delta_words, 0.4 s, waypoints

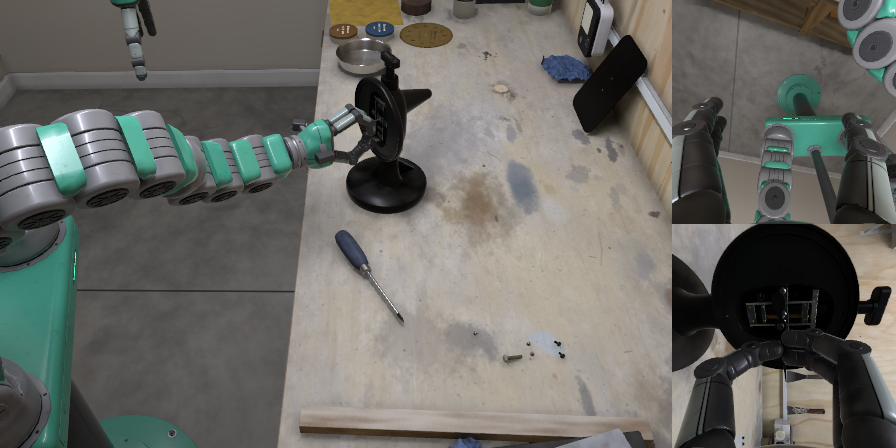R 42 665 943, 89 5 46, 4 -100 3, 0, tips 0 -10 129, 12 6 130, -12 6 130. L -344 487 946, 0 100 0, 18 0 -98, 126, tips 0 75 145, 12 -74 147, -12 -74 147. Camera 845, -3 69 72, 100 4 0

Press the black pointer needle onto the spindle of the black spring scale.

R right 12 up 3 away 8 tipaway 1 tipright 3t500502499i500496497m500499499 L tipaway 0
